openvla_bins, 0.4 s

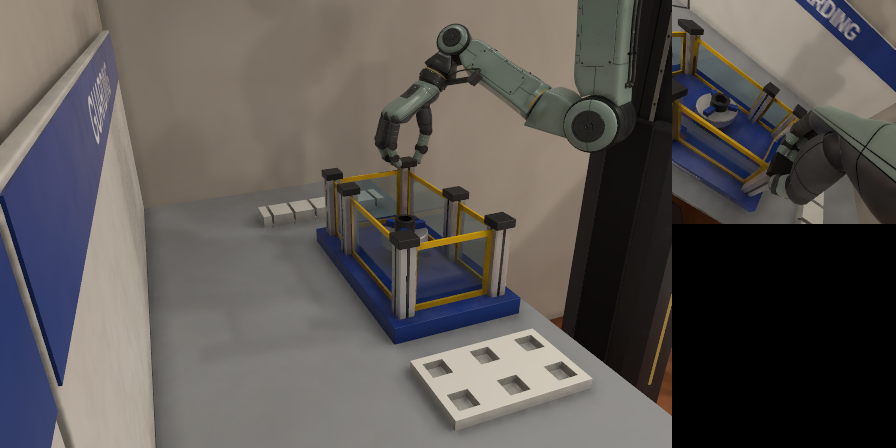R 156 -147 1176, 3 92 40, -94 16 -31, 31, tips 19 31 149, 27 81 150, 6 81 150, -16 76 145. Base. Camera 532, -4 -91 -41

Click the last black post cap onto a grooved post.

128 131 128 128 128 128 37 128 128 128 128 128 128 128 128 128 128 128 128 128 128 128
